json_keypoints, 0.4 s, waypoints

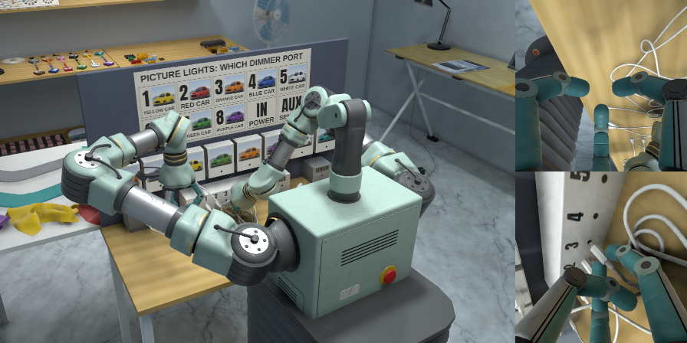R 618 -43 39, 76 8 -65, -64 29 -71, 19, tips 0 28 102, 14 6 151, -9 3 148. L 436 204 187, 0 0 -100, 99 17 0, 28, tips 0 22 133, 20 -11 132, -19 -11 133. Base. Camera -667 623 924, 76 -45 -47, -51 -86 0
{"right": {"points": [527.1, -52.7, 117.0, 630.7, -48.9, 53.5, 605.5, -37.3, 25.4], "thumb": [0.0, 28.2, 102.4], "index": [14.4, 6.4, 150.7], "middle": [-8.9, 2.6, 147.7]}, "left": {"points": [436.5, 203.9, 307.4, 459.8, 208.5, 187.3, 412.3, 200.2, 187.4], "thumb": [0.0, 22.0, 133.0], "index": [19.6, -11.2, 132.4], "middle": [-19.0, -10.5, 132.6]}, "base": [0.0, 0.0, 0.000]}

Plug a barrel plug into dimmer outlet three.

{"right": {"points": [528.9, -53.0, 115.6, 627.9, -47.2, 46.8, 612.0, -39.9, 29.2], "thumb": [0.0, 28.1, 102.5], "index": [5.9, 4.5, 147.7], "middle": [-0.8, 2.1, 144.4]}, "left": {"points": [436.6, 203.9, 307.3, 459.8, 208.5, 187.3, 412.6, 200.3, 187.4], "thumb": [0.0, 21.9, 133.0], "index": [18.8, -10.6, 132.3], "middle": [-18.9, -10.5, 132.3]}, "base": [0.1, 0.0, 0.000]}
